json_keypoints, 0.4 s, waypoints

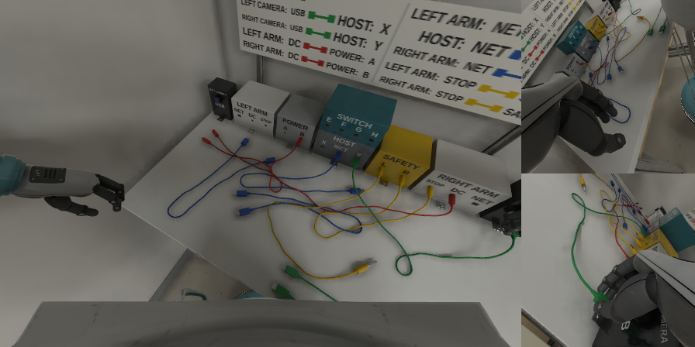R 296 -633 49, 8 -4 -100, 43 90 0, 11, tips 15 35 124, 24 61 125, 7 60 125. L 311 330 152, 0 0 -100, -42 91 0, 28, tips 15 -25 124, 24 -68 126, 6 -68 125. Base. Head 0 55. Camera 125 0 547, 57 0 -82, 0 -100 0
{"right": {"points": [287.2, -628.4, 168.9, 289.8, -646.8, 49.3, 303.2, -618.6, 49.3], "thumb": [15.3, 34.5, 124.4], "index": [23.7, 61.4, 125.4], "middle": [6.5, 60.2, 124.9]}, "left": {"points": [310.8, 329.6, 271.9, 301.2, 351.7, 151.9, 321.4, 307.8, 151.9], "thumb": [15.4, -24.9, 124.0], "index": [24.1, -68.1, 125.6], "middle": [6.2, -68.3, 125.2]}, "base": [0.0, 0.0, 0.000], "head": [0.001, 0.965]}

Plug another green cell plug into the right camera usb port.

{"right": {"points": [290.6, -630.7, 168.1, 297.1, -645.3, 48.7, 305.6, -627.2, 48.6], "thumb": [18.0, 58.2, 115.1], "index": [21.8, 49.6, 121.4], "middle": [5.6, 48.5, 119.9]}, "left": {"points": [311.0, 329.9, 271.8, 301.4, 352.0, 151.8, 321.6, 308.0, 151.9], "thumb": [15.2, -25.0, 124.0], "index": [24.0, -68.1, 124.8], "middle": [7.1, -68.4, 125.1]}, "base": [0.1, -0.1, 0.000]}
